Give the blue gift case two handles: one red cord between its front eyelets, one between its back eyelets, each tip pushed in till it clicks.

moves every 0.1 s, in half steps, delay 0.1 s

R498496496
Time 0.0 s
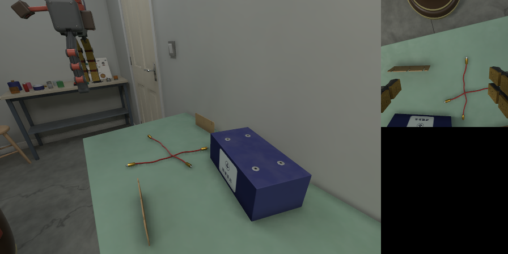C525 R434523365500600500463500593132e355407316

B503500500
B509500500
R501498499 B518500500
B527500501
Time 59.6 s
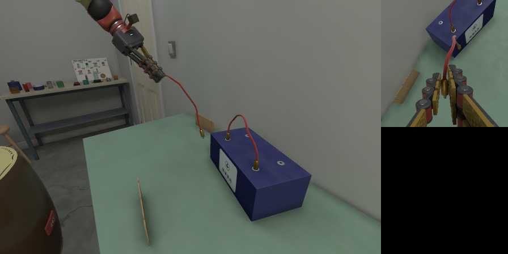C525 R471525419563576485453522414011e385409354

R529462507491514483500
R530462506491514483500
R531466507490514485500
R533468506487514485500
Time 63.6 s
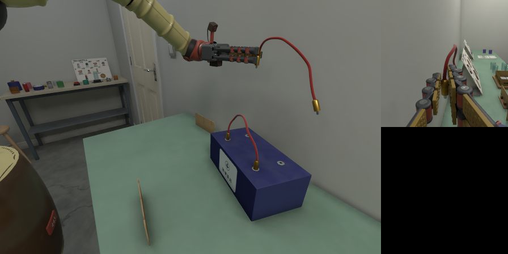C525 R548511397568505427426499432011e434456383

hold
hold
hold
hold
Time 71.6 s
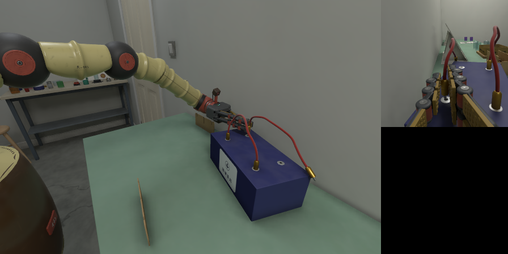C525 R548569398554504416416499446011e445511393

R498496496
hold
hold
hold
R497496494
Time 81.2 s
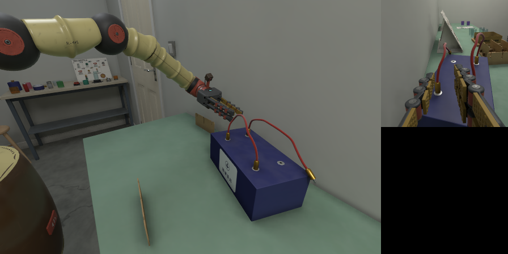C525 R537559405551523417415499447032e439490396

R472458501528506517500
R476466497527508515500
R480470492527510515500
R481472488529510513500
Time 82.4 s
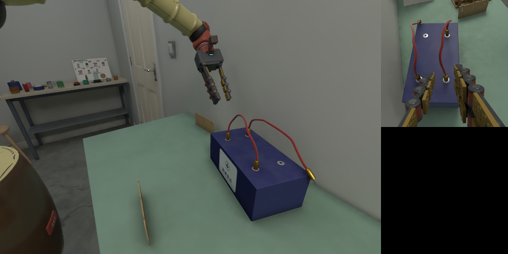C525 R526543401521574436405501470032e436454379

R489478476523524505500
R491480475521526503500
R492482479521528503500
R494484478521528503500
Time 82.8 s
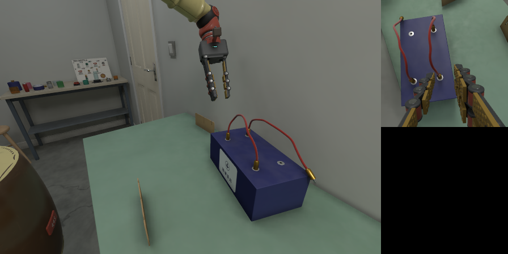C525 R524539397509584447401502487032e437449373

R496486477520528502500
R498486476518528501500
R499490477518530501500
R501492479518530501500
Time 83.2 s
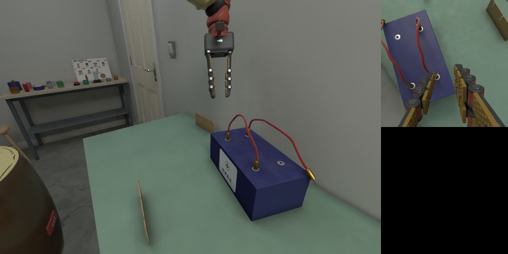C525 R523537393498591458400501506032e439446366

R502494480517530499500
R502494480515528498500
R503494479514530497500
R505494477514530497500
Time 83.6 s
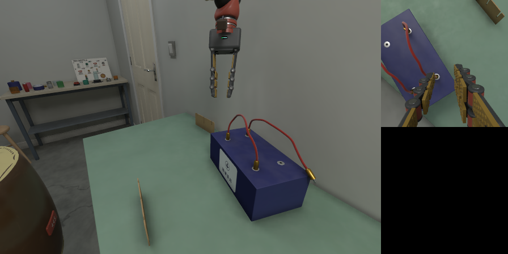C525 R524536389491595471404499529032e441443358

R506494476513530498500
R506492476513530495500
R508494474511530494500
R507494471510530495503
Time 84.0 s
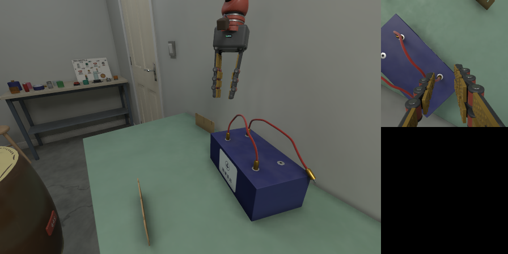C525 R526536385488597481412498547032e442441354

R509496470510530495500
R510496471510530495500
R512496470508530494500
R510496469505530494496
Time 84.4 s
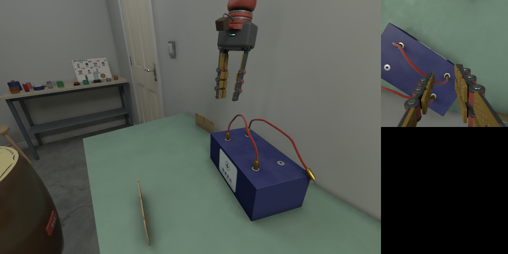C525 R528535379488599491425497566035e441438347

R513494468505530494500
R512494467504530496500
R512496467504532496506
R512496467503532494500
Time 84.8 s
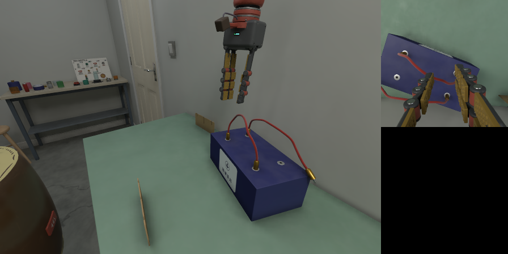C525 R530535374490599496438497579035e441436343

R513496468503532494500
R516494468503532494500
R513496468501532496500
R512496470500532497500
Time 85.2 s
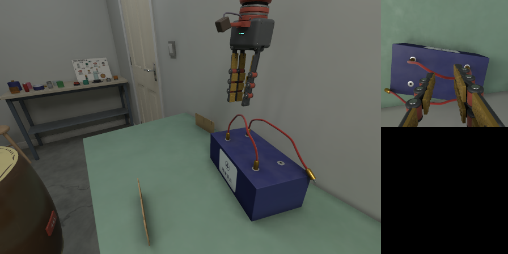C525 R534535367494600501460497592031e441435338

R510498471500532497500
R512496473498532496503
R510496471497532497500
R512494470497532500500
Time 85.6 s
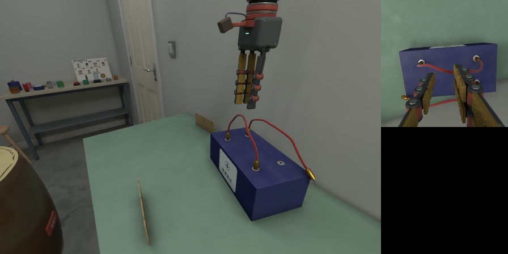C525 R536535363496600501479498598031e442435336

R512496470497534500500
R513498471497534500503
R513498471497534500503
R513498471496534502503
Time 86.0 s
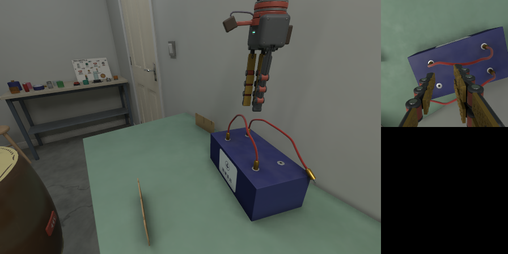C525 R539535357496600500503500600031e443436334

R515498473496534502503
R516502474497534503496
R518506475497534503500
R519506477497534503500
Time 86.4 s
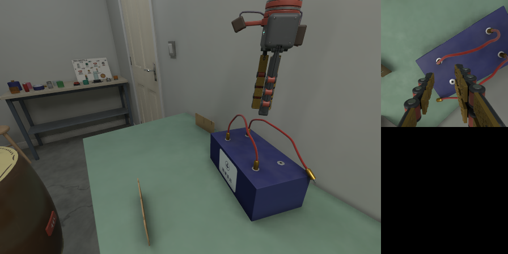C525 R542535352494600499526503596034e447439332

R519508477499532504506
R519508477500532503500
R519510477502532504500
R519508477502532504500
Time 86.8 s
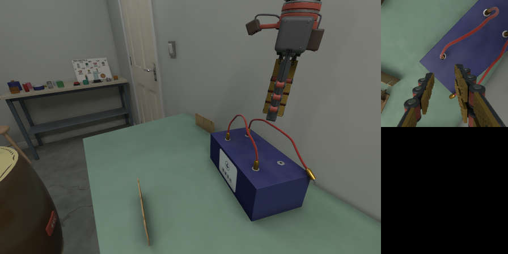C525 R547537347491600500548505588034e452445330

R522510477502532504500
R522512479503532503500
R523514481506530503500
R523516481509530503500
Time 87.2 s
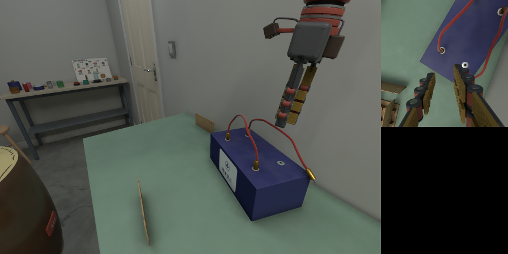C525 R552540343488599503566505575030e458452327

R523516484510528501500
R522518482510528501500
R523516484513528498500
R522520485515526498500
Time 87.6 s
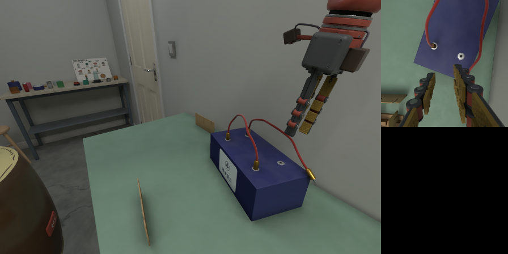C525 R557544339488599512580503560030e462459323

R525528488517526497500
R525540491518524495500
R525548493518522495500
R524550495518518495500
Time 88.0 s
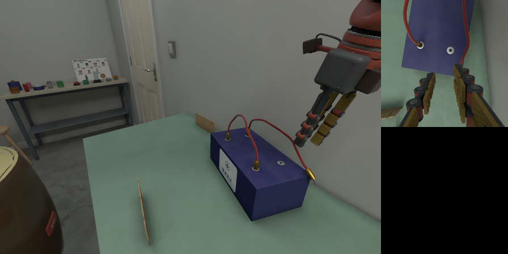C525 R564551337493596526590495543030e466466316

R520544496515516495500
R515536495513512495500
R511524497510510495500
R510516498507508496500
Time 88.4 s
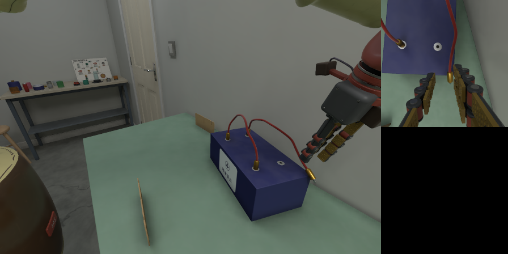C525 R568561336498593536594489533030e468471312

R503506500
hold
hold
R496496502
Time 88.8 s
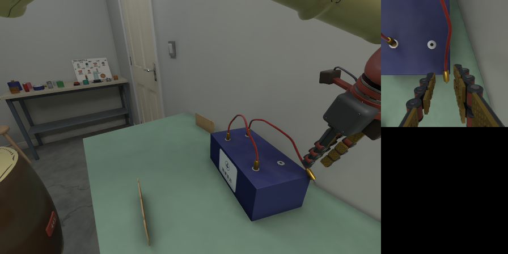C525 R570563335501592538595487530030e468471312

hold
R496500502500500500494
R496504504500498500500
R496506507
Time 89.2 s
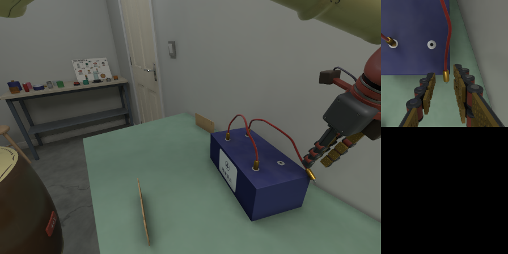C525 R570563335500592538595487530030e468472312

R497506506500496500504
R497506506
R497508506499496501500
R499506507497496500500
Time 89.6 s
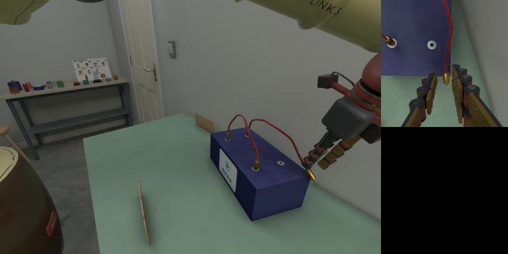C525 R570565336499592538594487532024e469474312

R499508507499496499500
R496506507500496500500
R496506507
R496506507
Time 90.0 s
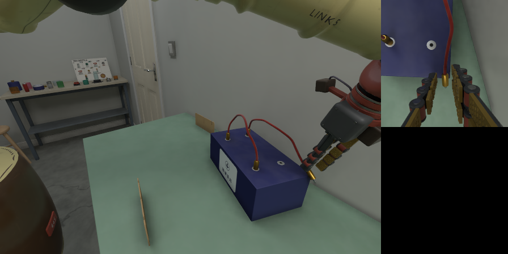C525 R570567338498593538593488535024e470477313

R496508507
R495508506
R495506506
R496506504
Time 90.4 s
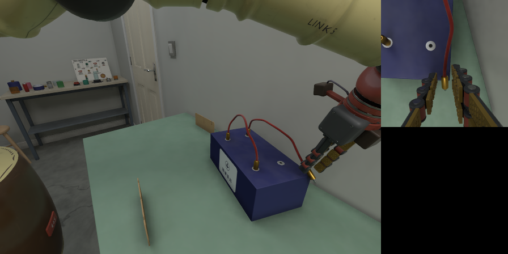C525 R571570339497593538593488535024e471479314

R496504504
R496504504
R496502504
R496502504
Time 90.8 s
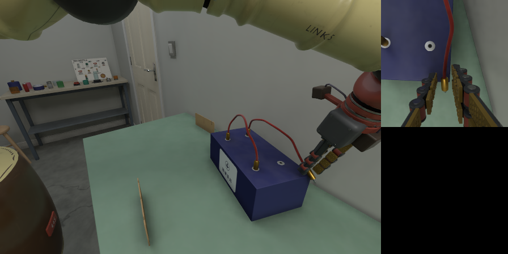C525 R571572339497593538593488535024e471480314

hold
R496500502
hold
R494500503
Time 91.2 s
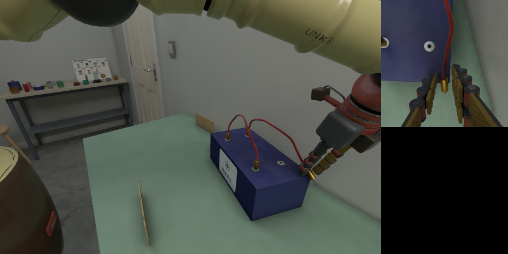C525 R571572340497593538593488535024e471480314

hold
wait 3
R494494500500500500482
hold
hold
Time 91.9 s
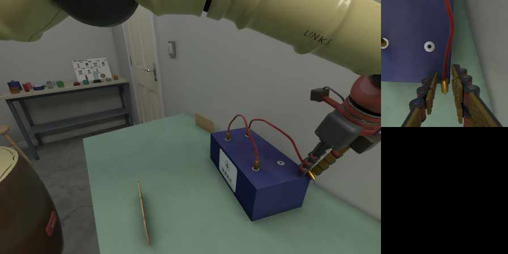C525 R570573340497593538593488535024e471480314

hold
hold
hold
hold
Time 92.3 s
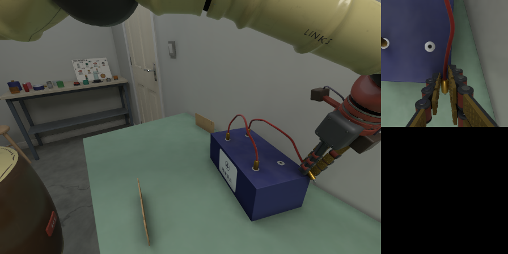C525 R570572340497593538593488535012e471480314

hold
hold
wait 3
R496490502501500499500
R496484502504502501500
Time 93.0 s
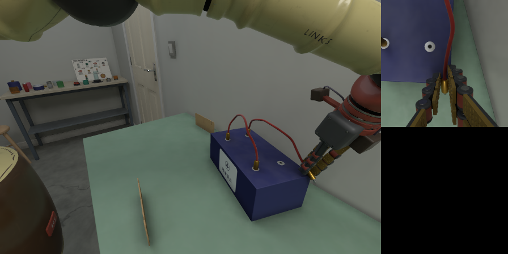C525 R570572340497593538593488535011e471480314

R494476500507504501500
R494474500510504501500
R494472500514506502500
R493474499516506504500
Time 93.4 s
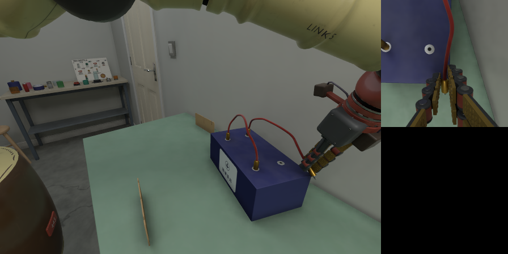C525 R570569340498591542594487532011e470479313

R493480502517508505500
R493482504517508502500
R492486506517506502500
R492486506517506502500
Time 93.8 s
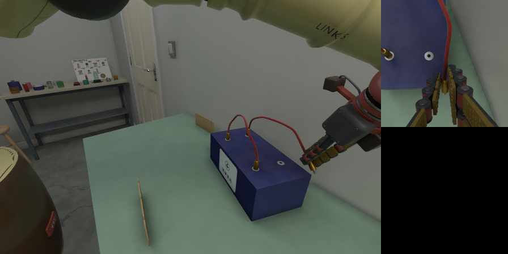C525 R570565340498585553596486525011e470478309

R489488506517508505500
R489490509517508505500
R489490509516508504500
R489490509517506502500
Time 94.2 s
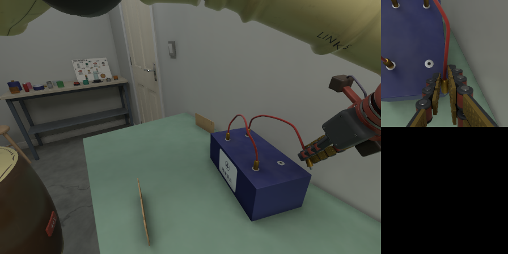C525 R569564341498579561597487520011e470478307

R489488509517506502500
R488492510517508502500
R489492512517508505500
R488494510517508505500
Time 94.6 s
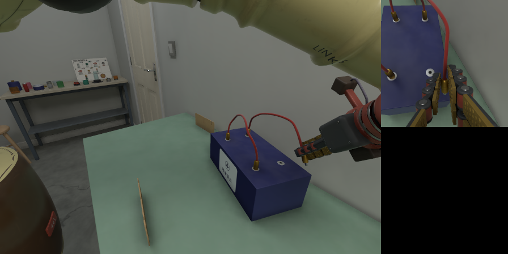C525 R567562343500570571598487513011e469477304

R489494509519508504500
R488494510519508504500
R488496508519508504500
R489496509519508504500
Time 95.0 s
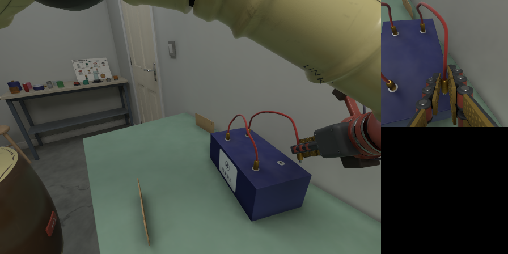C525 R566562345502562578599489506011e469477302

R488498508519508504500
R486498509519508504500
R486498509519508504500
R488498510519506504500
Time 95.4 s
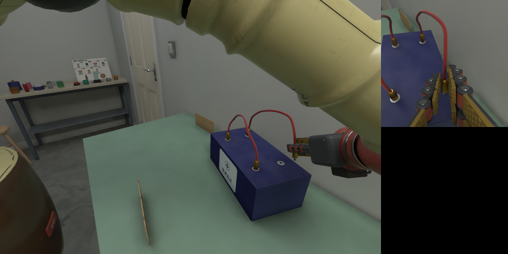C525 R564562346505552585600491500011e468478300

R488500510517506502500
R486504509516506504500
R486504509516508504500
R489502509514506502500
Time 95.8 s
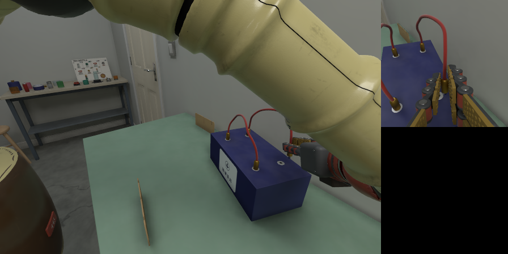C525 R562563348508542591600494494011e468479299

R489502509511506502500
R489504509511504502500
R490506507510504501500
R493510507507502501500
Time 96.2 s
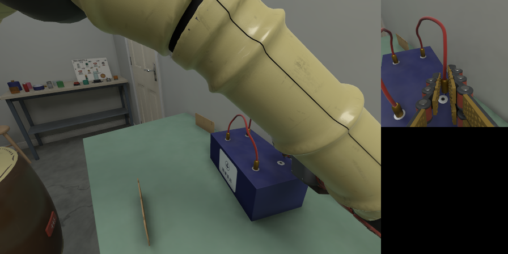C525 R560565349511533594599497489011e468481298

R493510507504502501500
R493508504
hold
R496496502
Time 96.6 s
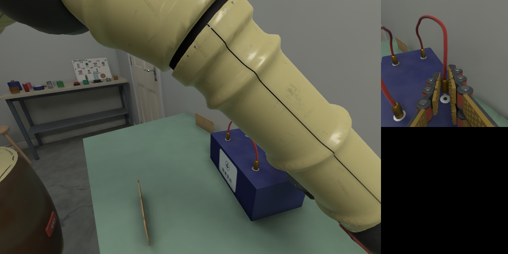C525 R560567350512530595599498488011e469483298

hold
hold
hold
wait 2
R496496504
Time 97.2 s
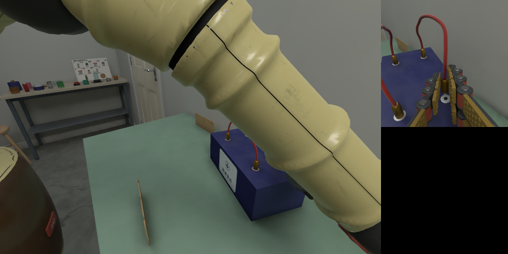C525 R560567350512530595599498488011e469483298

hold
hold
hold
R497498500
R497500500
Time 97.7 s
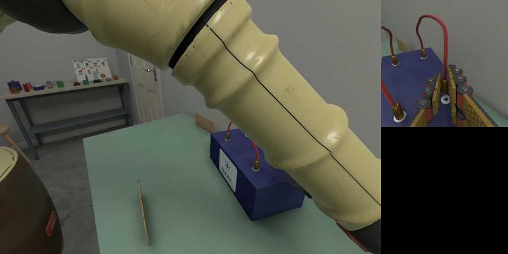C525 R559567351512530595599498488011e469483298

R497500497
R497500497
R497500497
R499500499
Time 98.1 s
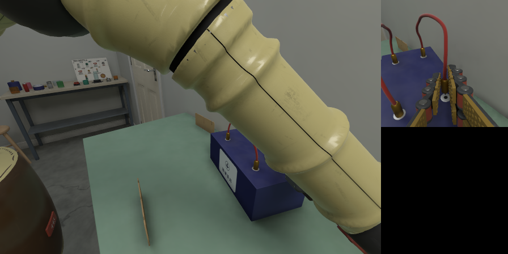C525 R559568350512530595599498488011e469484298

hold
hold
hold
R496496502
R496498502
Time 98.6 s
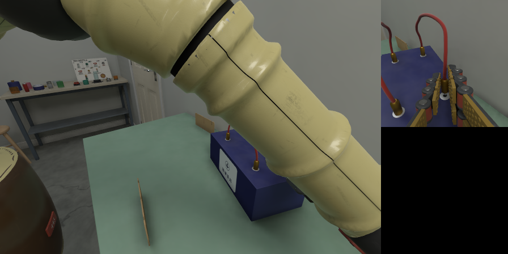C525 R560568350512530595599498488011e469484298

hold
R497500500
Re514512499
R497500500
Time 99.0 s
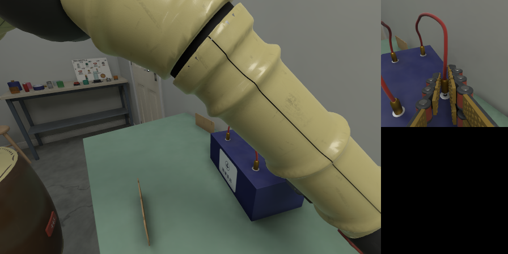C525 R560569350512530595599498488011e469484298

hold
R496500502
R496500502
R496502502
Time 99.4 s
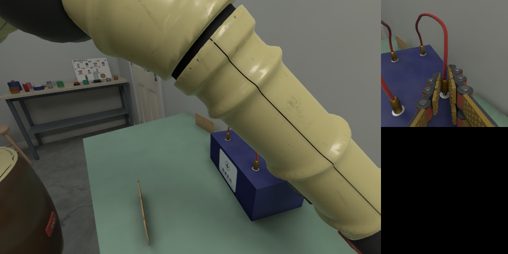C525 R560569350512530595599498488011e469485298

R496502502
R496502502
R497502503
R497504503
